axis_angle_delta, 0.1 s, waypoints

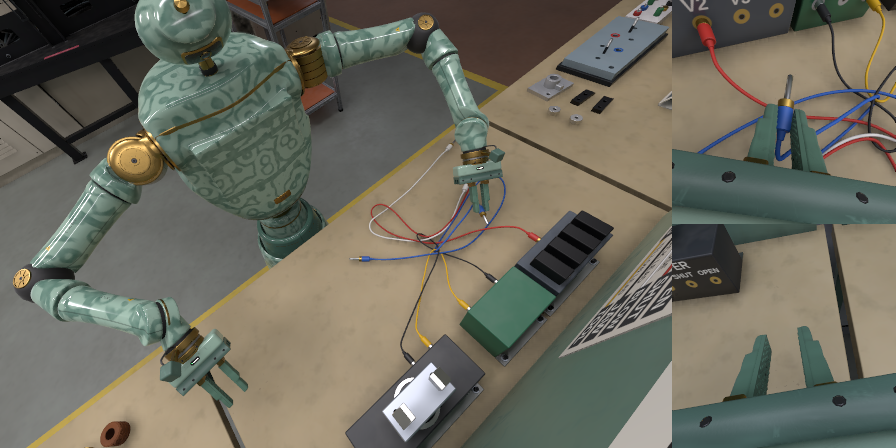R 551 -358 952, 76 9 -64, 12 -99 0, 28. L 583 382 882, 62 -40 -68, -54 -84 0, 14. Base. Camera 787 -143 1596, -52 24 -82, 62 77 -17

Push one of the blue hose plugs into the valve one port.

right position: 0.0 0.0 0.0
left position: 3.5 5.4 -0.4; rotation: 0.03 0.01 1.00 16.8; gripper: 0.0
base: 0.0 0.0 0.0
